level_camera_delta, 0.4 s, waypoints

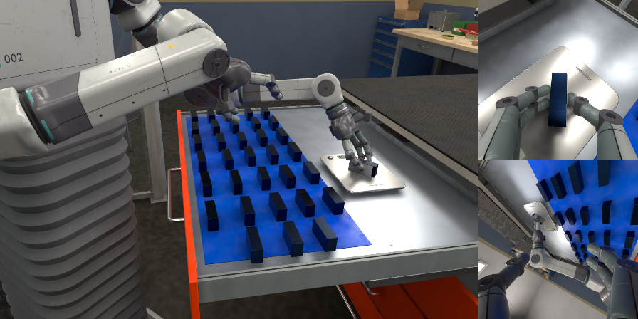R 34 244 750, 52 66 55, -85 48 22, 88, tips 0 -53 145, 12 52 147, -12 52 147. L 350 466 913, 46 82 -33, -57 -1 -82, 22, tips 0 20 145, 12 -19 146, -12 -19 146. Camera 514, 0 45 89, 100 -1 0

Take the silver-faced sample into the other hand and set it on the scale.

R501500500500500500501t500500500i500500500m500500500 L501501500500500500516t500510500i500492500m500492500
